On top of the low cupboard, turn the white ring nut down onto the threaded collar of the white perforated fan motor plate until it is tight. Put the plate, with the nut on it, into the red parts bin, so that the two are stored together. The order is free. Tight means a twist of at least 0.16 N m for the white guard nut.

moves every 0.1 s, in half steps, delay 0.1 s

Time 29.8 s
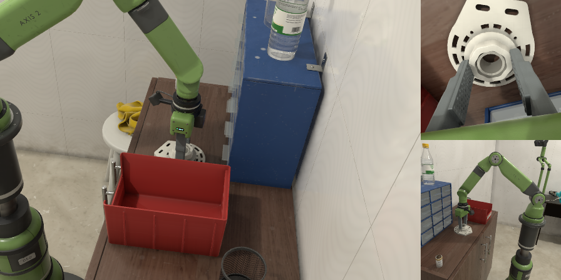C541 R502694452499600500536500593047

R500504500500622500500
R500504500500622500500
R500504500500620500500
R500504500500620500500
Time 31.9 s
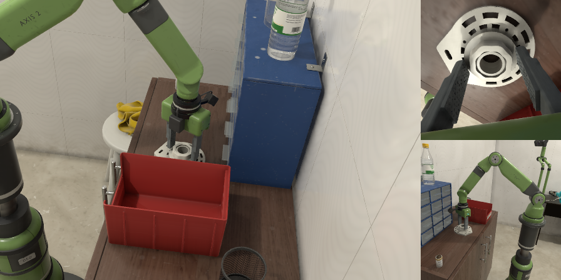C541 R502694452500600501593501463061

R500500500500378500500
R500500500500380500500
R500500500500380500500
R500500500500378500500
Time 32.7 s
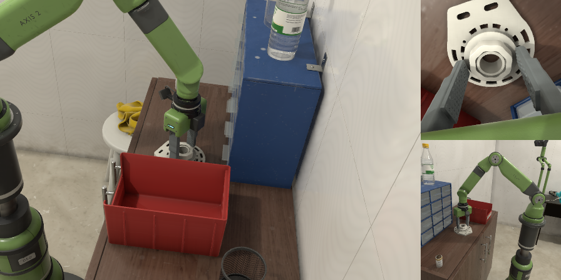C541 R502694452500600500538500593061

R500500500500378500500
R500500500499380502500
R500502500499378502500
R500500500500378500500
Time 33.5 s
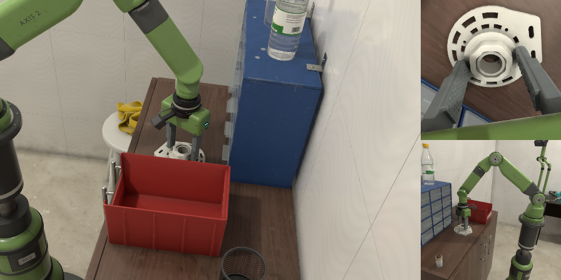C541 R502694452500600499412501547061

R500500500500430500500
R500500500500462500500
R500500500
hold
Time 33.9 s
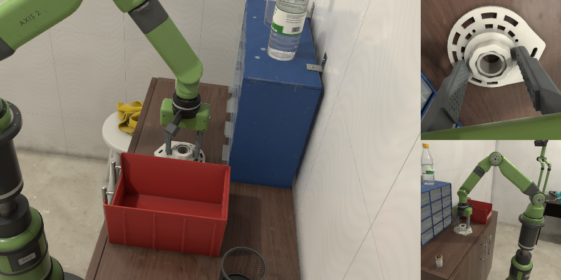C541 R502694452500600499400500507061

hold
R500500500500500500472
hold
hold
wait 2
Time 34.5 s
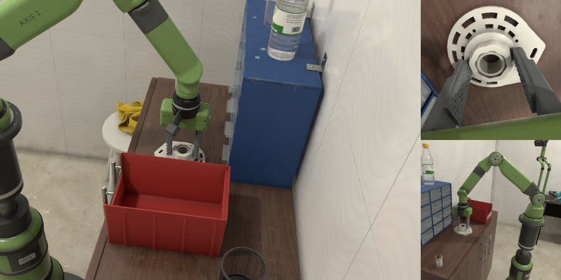C541 R502694452500600499400501507048

hold
R500500500500508500500
R502502501500526500500
R502504501500552500500
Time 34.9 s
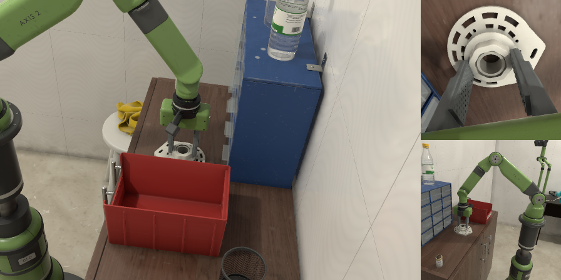C541 R502694452500600499401501510047

R501504503500584500500
R501504503500608500500
R501504503500620500500
R500504500500622500500
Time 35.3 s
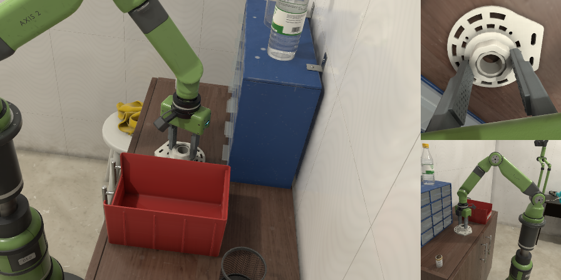C541 R502694452500600499420501560047

R500504500500624500500
R500504500500624500500
R500504500500624500500
R500504500500622500500
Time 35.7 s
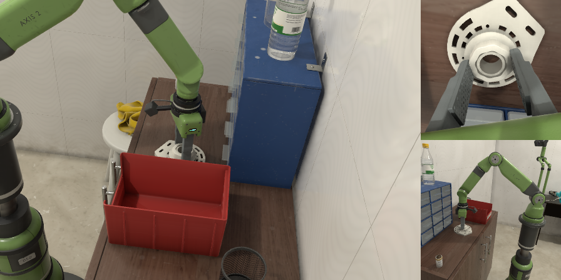C541 R502694452499600499477501597047

R502504501500624500500
R502504501500622500500
R500504500500622500500
R501504498500624500500
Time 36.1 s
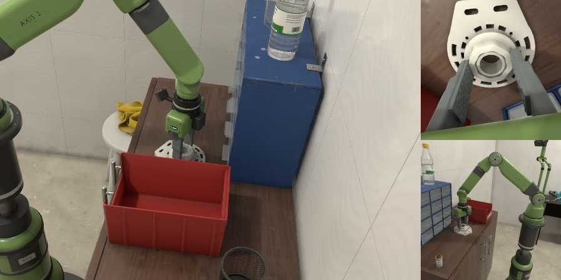C541 R502694453499600500552501585047

R501504498500622500500
R501504498500624500500
R501504498500624500500
R501504498500622500500
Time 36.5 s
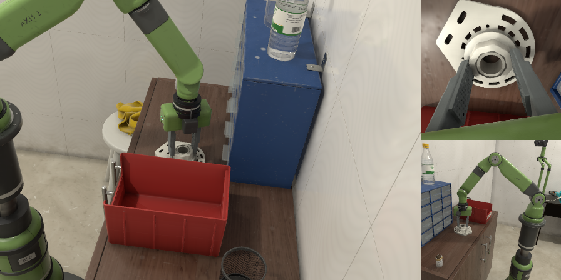C541 R502695453499600501597501523047

R501504498500622500500
R501504498500618500500
R501504498500598500500
R501504498500570500514
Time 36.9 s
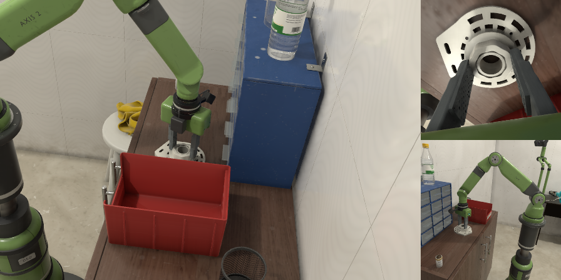C541 R502695453500600501586501448047

R501504498500538500500
hold
R500500500
R500498500500494500500
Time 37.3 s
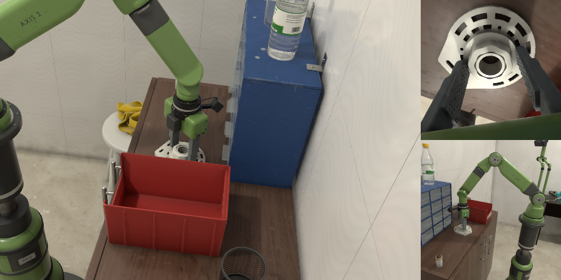C541 R502695452500600501565501424061

R498496499500474500500
R498496499500448500500
R498498499500416500500
R500500500500394500500
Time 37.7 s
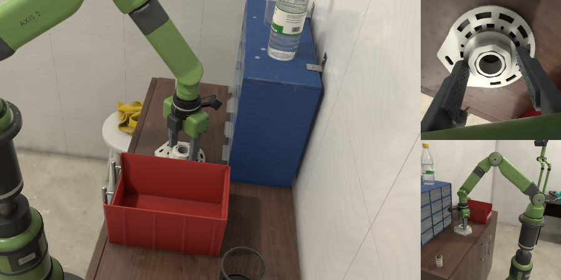C541 R502695452500600501576501435061

R500500500500380500500
R500500500500378500500
R499500502500378500500
R499500502500378500500
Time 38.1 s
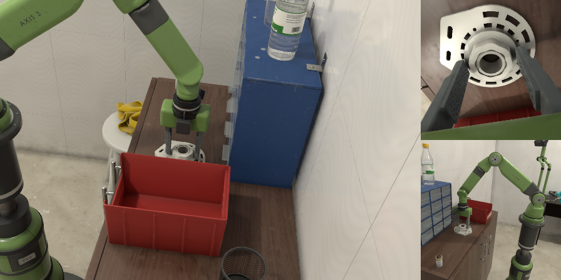C541 R502695452499600501600501501061

R500500500500380500500
R500500500500378500500
R500500500500378500500
R500500500500378500500
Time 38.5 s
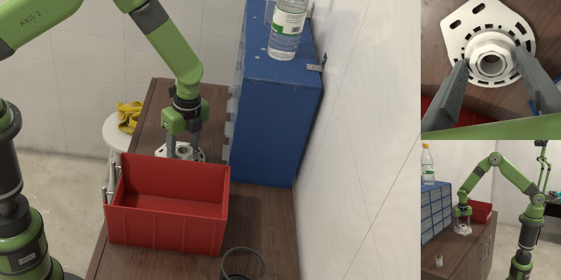C541 R502695452499600500563500578061

R501500498500378500500
R501500498500380500500
R500500500500380500500
R500500500500378500500
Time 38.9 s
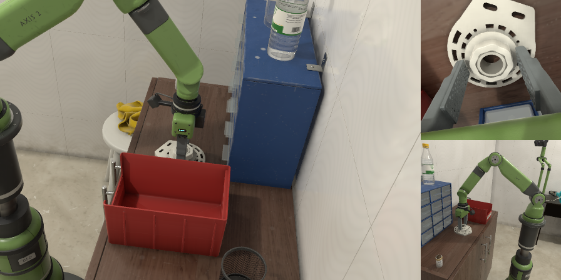C541 R502695452499600499489500599061

R500500500500378500500
R500500500500378500500
R500500500500380500500
R500500500500386500500
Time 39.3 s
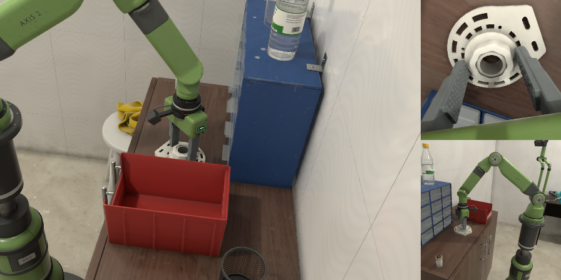C541 R502695452500600499428500570061

R500500500500404500500
R500500500500430500500
R500500500500462500500
hold
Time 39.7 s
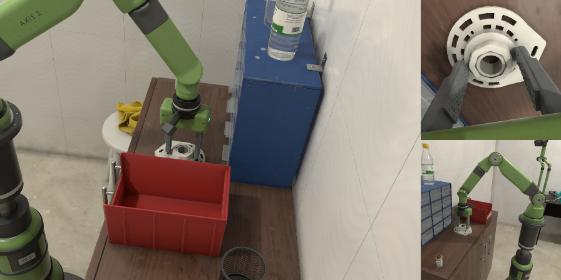C541 R502695452500600499401500514061

hold
R500500500500500500472
hold
hold
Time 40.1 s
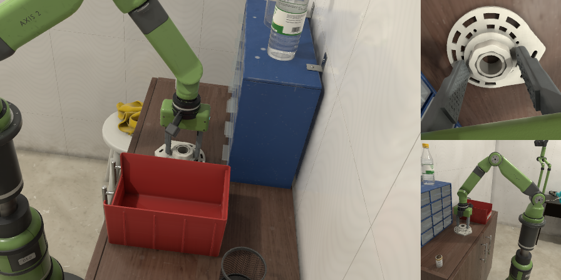C541 R502695452500600499400500507061

hold
hold
hold
R500500500500508500500
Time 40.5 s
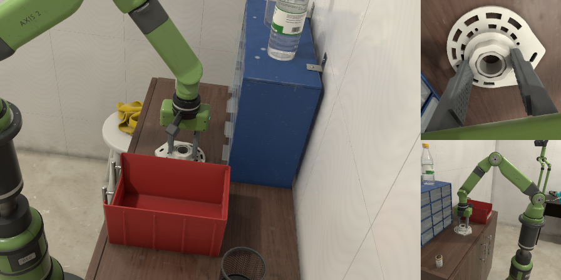C541 R502695452500600499400500507047

R500500500500528500500
R500502500500552500500
R500502500500584500500
R500502500500606500500
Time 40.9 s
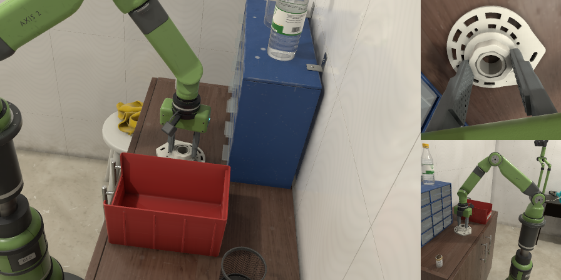C541 R502695452500600499404500529047

R500502500500618500500
R500504500500620500500
R500504500500622500500
R500504500500622500500
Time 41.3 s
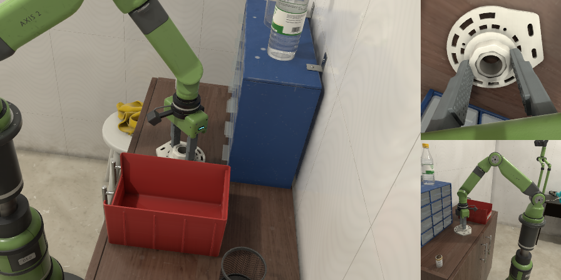C541 R502695452500600499449500586047

R500504500500622500500
R500504500500622500500
R500504500500622500500
R500504500500622500500
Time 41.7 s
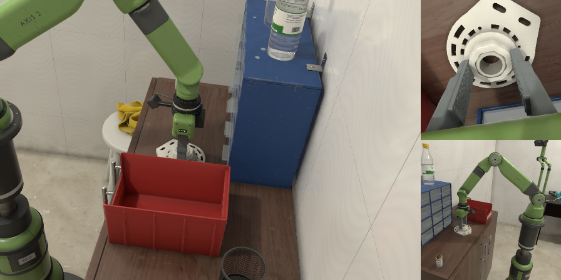C541 R502695452499600500516500599047

R501504498500622500500
R501504498500622500500
R501504498500622500500
R501504498500620500500
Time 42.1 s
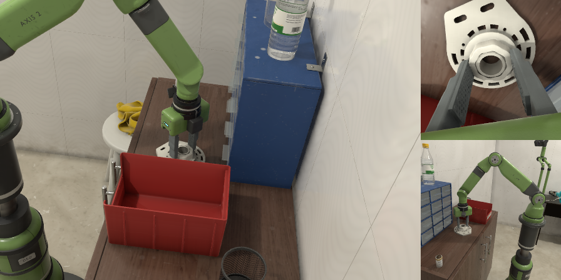C541 R502695452499600500581500558047

R501504498500622500500
R501504498500622500500
R501504498500624500500
R500504500500616500500
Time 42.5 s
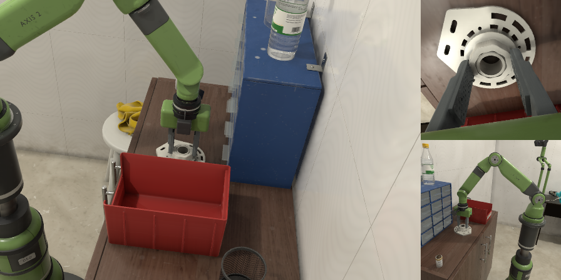C541 R502695452500600501597501475047

R501504498500596500500
R501504498500570500500
R501504498500538500500
hold
